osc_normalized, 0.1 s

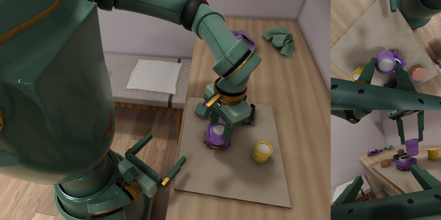R 304 -15 75, 53 85 0, 85 -53 0, 110. L 449 31 127, 0 -1 -100, -56 83 0, 44. Base. Camera 369 -338 601, -11 66 -74, 99 13 -4

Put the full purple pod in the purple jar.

[0.000, 0.000, 0.000, 0.000, 0.000, 0.000, -1.00, 0.011, 0.055, -0.001, 0.000, 0.000, 0.000, 0.39, 0.000, 0.000, 0.000]
